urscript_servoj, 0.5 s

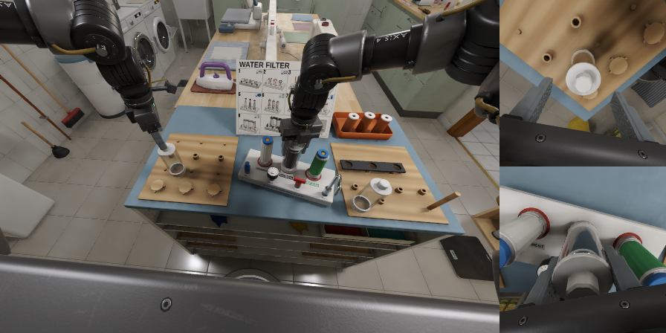R joints 111 11 -118 95 -64 18 -19, 534 -105 1017, 0 0 -100, 22 -97 0, 56. L joints 121 40 -122 108 -72 19 94, 507 319 1071, 0 0 -100, -87 -50 0, 77. Torso joints 779. Camera 123 7 1466, 59 5 -80, 9 -100 0
servoj([1.9350, 0.1857, -2.0599, 1.6663, -1.1253, 0.3193, -0.3333]) # right
rq_move(126) # right
servoj([2.1148, 0.7024, -2.1292, 1.8800, -1.2638, 0.3330, 1.6356]) # left
rq_move(77) # left
set_torso([0.779])

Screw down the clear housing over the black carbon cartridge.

servoj([1.8856, 0.2065, -1.9756, 1.6462, -1.2135, 0.2855, 0.2064]) # right
rq_move(149) # right
servoj([2.1139, 0.7015, -2.1295, 1.8789, -1.2637, 0.3329, 1.6355]) # left
